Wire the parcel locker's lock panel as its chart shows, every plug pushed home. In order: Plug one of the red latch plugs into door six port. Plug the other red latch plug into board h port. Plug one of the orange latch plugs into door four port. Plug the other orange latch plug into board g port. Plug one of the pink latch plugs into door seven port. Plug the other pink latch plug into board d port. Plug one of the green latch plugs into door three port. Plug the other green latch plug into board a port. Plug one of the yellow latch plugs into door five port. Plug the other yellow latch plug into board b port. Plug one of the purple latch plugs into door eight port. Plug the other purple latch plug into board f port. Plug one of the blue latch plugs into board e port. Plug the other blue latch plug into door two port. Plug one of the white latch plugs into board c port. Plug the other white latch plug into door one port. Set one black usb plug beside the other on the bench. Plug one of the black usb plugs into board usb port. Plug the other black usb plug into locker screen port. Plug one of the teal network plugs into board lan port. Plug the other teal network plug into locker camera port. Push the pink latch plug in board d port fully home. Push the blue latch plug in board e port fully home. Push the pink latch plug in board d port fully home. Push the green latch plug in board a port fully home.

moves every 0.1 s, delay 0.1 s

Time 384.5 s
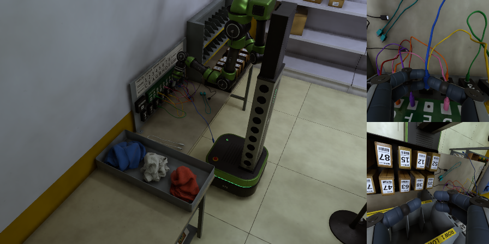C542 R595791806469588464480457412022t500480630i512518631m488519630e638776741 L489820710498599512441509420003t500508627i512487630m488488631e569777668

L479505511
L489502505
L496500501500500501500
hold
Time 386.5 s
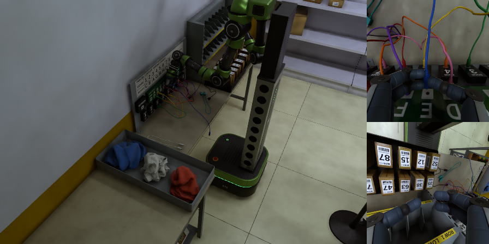C542 R595791806469588464480457412022t500480630i512518631m488519630e638776741 L480822714495599510441505419003t500508627i512487630m488488631e563776672

L495499503
L494499503
L494499503
L493499503
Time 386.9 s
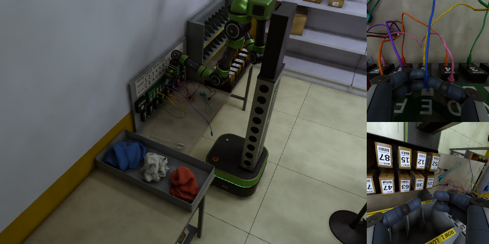C542 R595791806469588464480457412022t500480630i512518631m488519630e638776741 L479822715495599510441505419003t500508627i512487630m488488631e561775674

L492499504
L491499505
L490499506
L491499505
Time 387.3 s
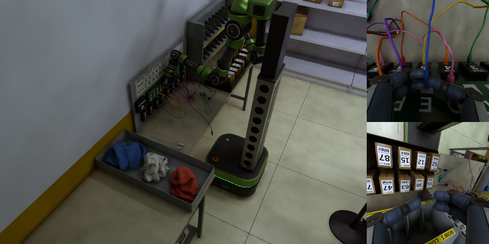C542 R596791806469588464480457412022t500480630i512518631m488519630e638776741 L477822716495599510441505419003t500508627i512487630m488488631e559775675

L491499505
L495499503
L497498502
L500498500
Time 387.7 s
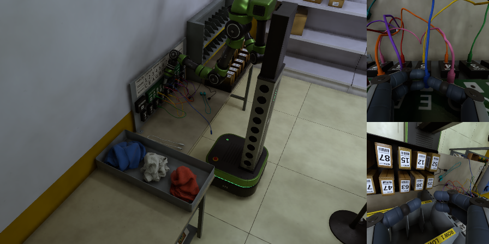C542 R596791806469588464480457412022t500480630i512518631m488519630e638776741 L476822716495599510441505419003t500508626i512487631m488488631e559775675

L504498498
L503498498
L502499499
Lt500493496m500509495
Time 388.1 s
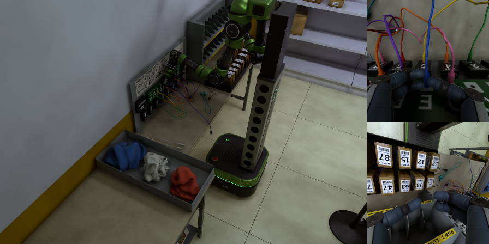C542 R595791806469588464480457412022t500480630i512518631m488519630e638776741 L476822716495599510441505419003t500508627i512487631m488488631e560775675

L501499500t500495497i500506496m500507496
hold
Lt500494497m500508496
hold
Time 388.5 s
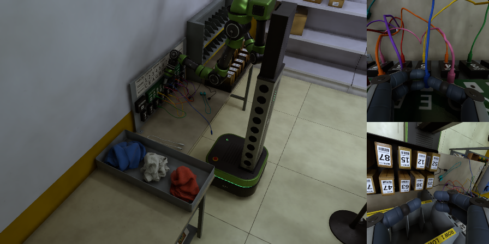C542 R595791806469588464480457412022t500480630i512518631m488519630e638776741 L476822716495599510441505419003t500508627i512487631m488488631e560775675

hold
hold
L501499499
hold
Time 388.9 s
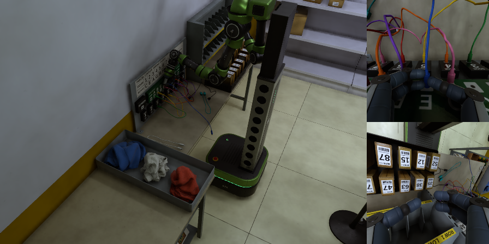C542 R595791806469588464480457412022t500480630i512518631m488519630e638776741 L476822717495599510441505419003t500508627i512487631m488488631e560775675

hold
hold
hold
hold
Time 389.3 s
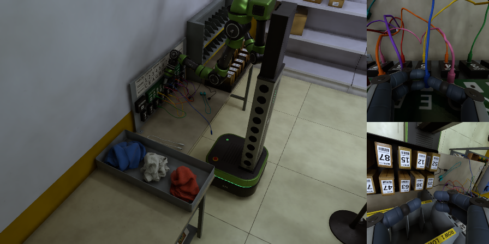C542 R595791806469588464480457412022t500480630i512518631m488519630e638776741 L476822716495599510441505419003t500508627i512487631m488488631e560775675

hold
hold
hold
Lt500497498i500503498m500504498
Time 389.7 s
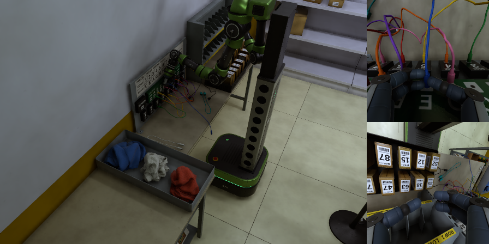C542 R595791806469588464480457412022t500480630i512518631m488519630e638776741 L476822716495599510441505419003t500508627i512487631m488488631e560775675

Lt500501500i500501500m500501500
Lt500502500i500498500m500498500
Lt500503500i500497500m500497500
Lt500504500i500495500m500495500
